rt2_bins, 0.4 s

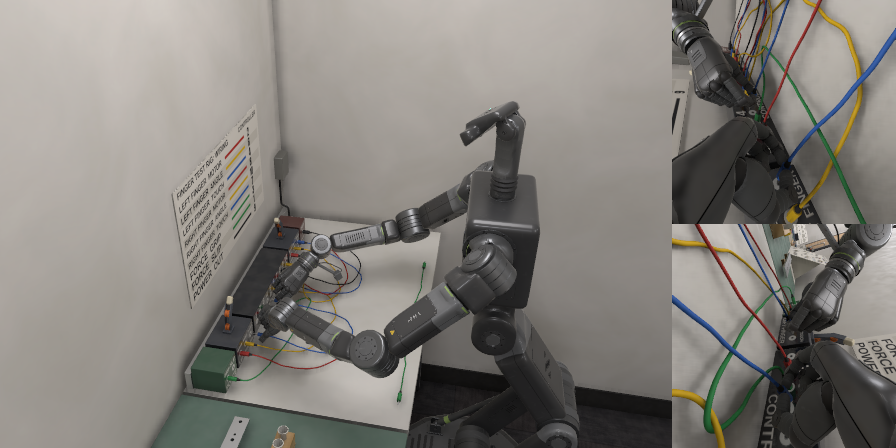R 626 -49 39, 62 17 -77, 0 98 22, 0, tips 17 36 105, 20 57 107, 7 46 62, -10 43 55, -22 42 50. L 625 110 37, 62 8 -78, 0 100 10, 1, tips 18 -35 106, 19 -57 108, 7 -45 62, -10 -44 55, -22 -42 51. Base. Camera 80 1436 1296, 20 -83 -53, -97 -22 -1

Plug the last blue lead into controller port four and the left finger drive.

0 132 128 124 129 147 119 254 128 128 128 128 128 128 128 128 128 128 128 128 128 128 128 133 128 124 129 140 124 255 128 128 128 128 128 128 128 128 128 128 128 128 128 128 128 128 128 128
